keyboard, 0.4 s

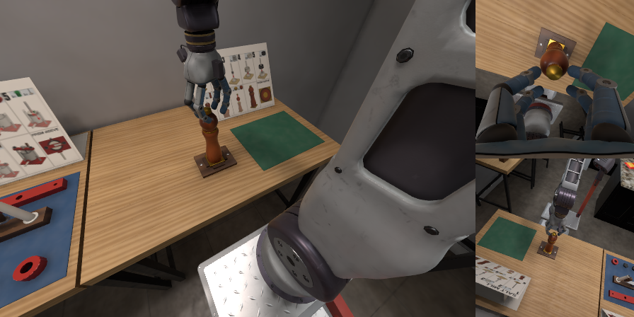R -75 250 391, 0 100 0, 64 0 77, 40, tips 19 -28 147, 18 28 147, -18 27 147, -18 -27 147. Camera 483, 0 76 65, 100 0 0

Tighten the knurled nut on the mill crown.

> d3 w10 q33
